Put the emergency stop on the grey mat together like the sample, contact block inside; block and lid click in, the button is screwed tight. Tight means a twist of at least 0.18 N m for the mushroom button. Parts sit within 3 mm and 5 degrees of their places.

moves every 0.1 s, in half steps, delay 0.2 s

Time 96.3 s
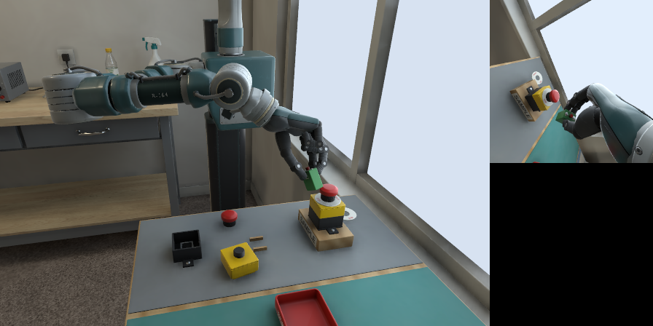C526 R530571390532586460588488546014t515529624i524558626m506560625r490542556l478542551e417539407

R383514488509516511500
R389526488516514515500e432514554
R396544486528512517500e448514545
R400558485535512518500e462516536
R402566483539512519500e473520527
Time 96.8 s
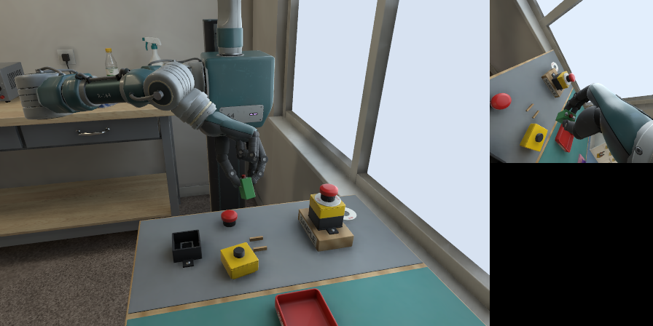C526 R499575387519591464594493533014t515529624i524558626m506560625r490542556l478542551e394542422

R406566484540510518500e484516518
R419562488536510517500
R437556492529508513500
R464542497517504508500
R484524499507502504500
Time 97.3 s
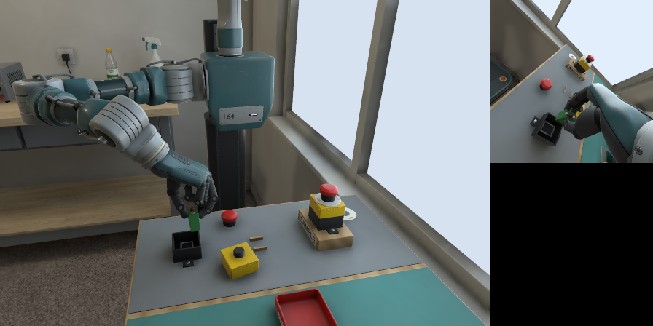C526 R474592383503600495597498523014t515529624i524558626m506560625r490542556l478542551e387546429

R496510502
hold
hold
hold
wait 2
R504498501
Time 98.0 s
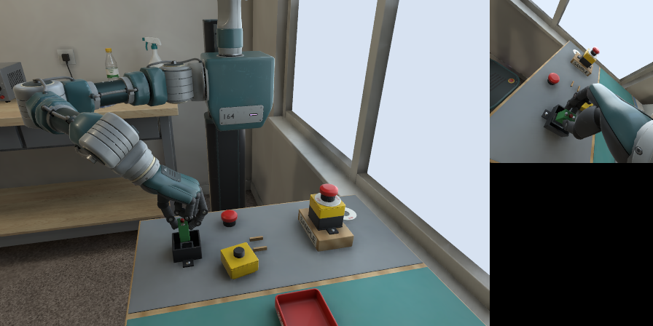C526 R471597383501600501598499521014t515529624i524558626m506560625r490542556l478542551e387548429

hold
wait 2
R504508501500506503500
R507520498499512504500
R506526500499508504500
R501526501
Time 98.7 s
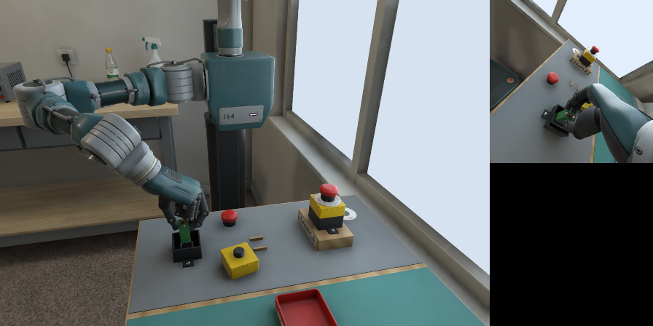C526 R471598383500600501598500518014t515529624i524558626m506560625r490542556l478542551e387548429

R501520501
R501512501
R503506503
R502506504
R502506504
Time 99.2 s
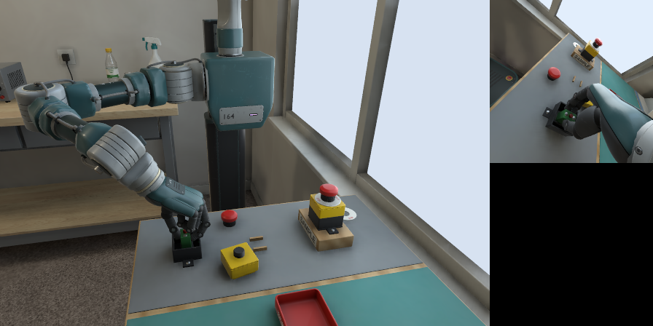C526 R472603382498600500599502516014t515529624i524558626m506560625r490542556l478542551e387550428

R500506503
hold
hold
R500506503
R500510503
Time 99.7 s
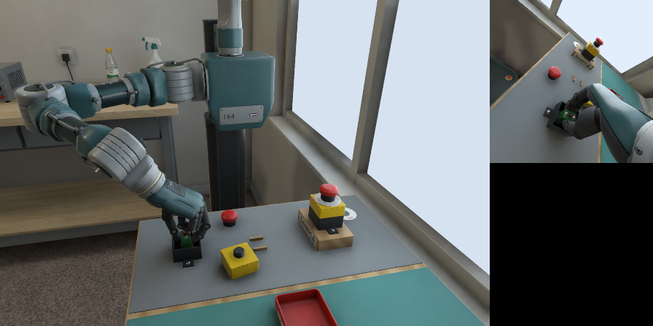C526 R472604382498600500599502516014t515529624i524558626m506560625r490542556l478542551e387550428

R500514503
R500518503
R500520503
R500520503
hold
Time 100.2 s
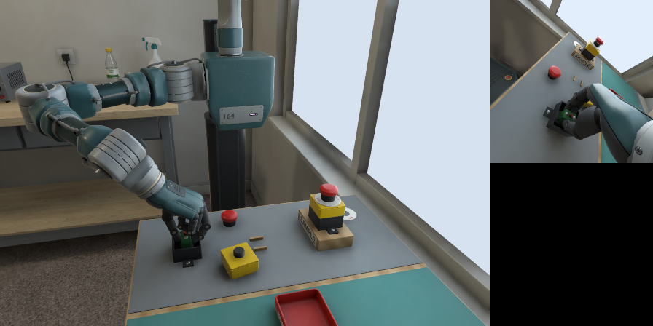C526 R472605382499600500599501516014t515530624i524558626m506559625r490542556l478542551e387550428

hold
R499510504
R499502504501500501500
R500498503
R502494504
R502492504
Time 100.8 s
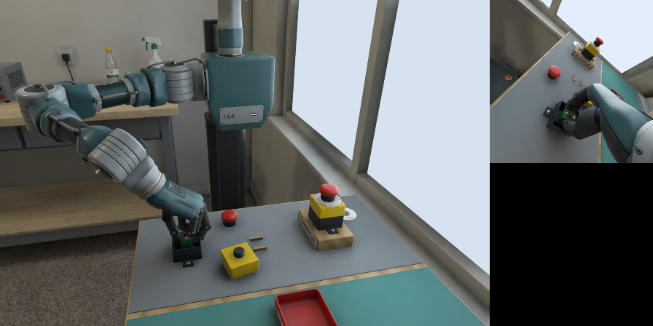C526 R472605382498600500599502516014t515529624i524558626m506560625r490542556l478542551e388550428

hold
R502492504
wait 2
Rt501512497i499493498m500495498
R502492504500498500500t500499500i500499500m500499500
Ri500501500m500501500
R500492503t500499500i500502500m500502500
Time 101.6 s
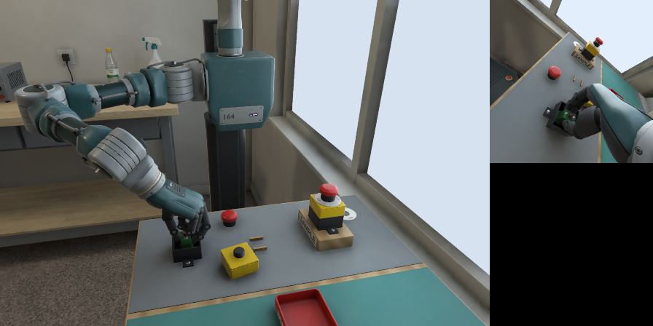C526 R472604382498600500599502516015t515529624i524559626m506560625r490542556l478542551e387550428

R500486503t500499500m500502500
R503480500499502501500t500498500i500503500m500503500
R510468498496510502500t501493499i499511499m500508499r500500503l500499503e496486502
R517462496492520500500t501488499i499515499m500513499r500499504e492482509
R529464494484536499500t501485500i500518499m500517500r500497504l501498506e489482512
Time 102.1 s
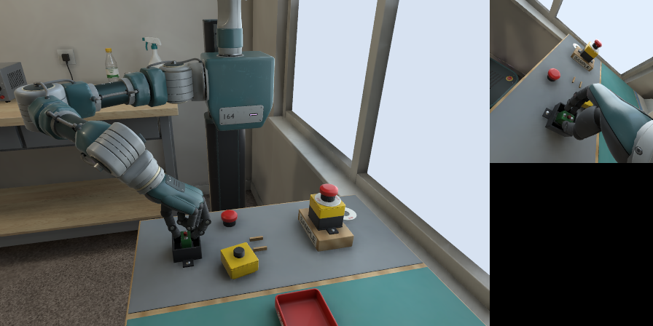C526 R472601382498600500599502516020t514527625i524561626m506563626r490542556l478542551e387550428

R541474491479552500500t500483500i500518500m500518500r500498505e492484509
R549482488475562504500t500482500i500518500m500518500r500499505l500500503e504480496
R553488486473564505500t500488500m500513500l500500502
R557494485473566508500t500494500r500500502l500500502
R559496483472570513500r500500502
